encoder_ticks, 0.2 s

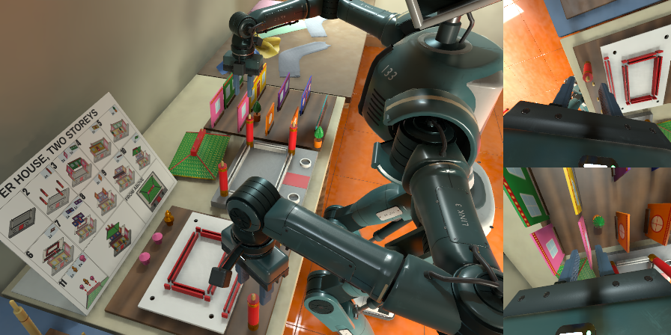R joints 96 38 -98 87 -85 86 -41, 518 -194 122, 0 0 -100, -100 0 0, 30. L joints 91 105 -86 121 -87 94 -104, 281 467 140, 0 0 -100, 86 -51 0, 46. Torso joints 300. Base. Camera 170 835 749, 23 -72 -65, -95 -30 0
3139,2485,938,3043,1077,3027,1579,30,3082,3240,1068,3429,1053,3122,867,46,300,0,0,2048

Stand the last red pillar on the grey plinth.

3139,2485,938,3043,1077,3027,1579,30,3080,3239,1066,3428,1051,3118,868,46,300,0,0,2048
